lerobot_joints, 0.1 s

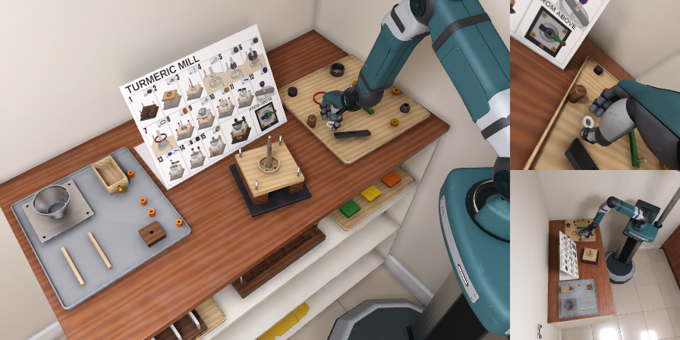R joints 69 60 104 -22 0, 277 -517 24, 1 -1 -100, 36 -93 1, 34, tips 15 23 124, 21 71 126, 4 72 125. Torso joints 861. Base. Camera 516 454 1029, -1 -62 -78, -100 3 -1
{"j1.pos": 68.8, "j2.pos": 60.0, "j3.pos": 104.4, "j4.pos": -22.2, "j5.pos": 0.1, "grip.pos": 35, "thumb_x.pos": 15.1, "thumb_y.pos": 22.7, "thumb_z.pos": 124.1, "index_x.pos": 21.3, "index_y.pos": 71.1, "index_z.pos": 125.5, "middle_x.pos": 4.1, "middle_y.pos": 71.6, "middle_z.pos": 125.2, "t1.pos": 861.2, "forward.pos": 0.0, "left.pos": 0.0, "turn_left.pos": 0.0}

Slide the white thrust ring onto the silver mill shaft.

{"j1.pos": 68.7, "j2.pos": 60.6, "j3.pos": 104.4, "j4.pos": -23.0, "j5.pos": 0.1, "grip.pos": 35, "thumb_x.pos": 15.0, "thumb_y.pos": 22.7, "thumb_z.pos": 124.1, "index_x.pos": 21.6, "index_y.pos": 71.3, "index_z.pos": 125.7, "middle_x.pos": 4.1, "middle_y.pos": 70.9, "middle_z.pos": 124.9, "t1.pos": 861.3, "forward.pos": 0.0, "left.pos": 0.0, "turn_left.pos": 0.0}
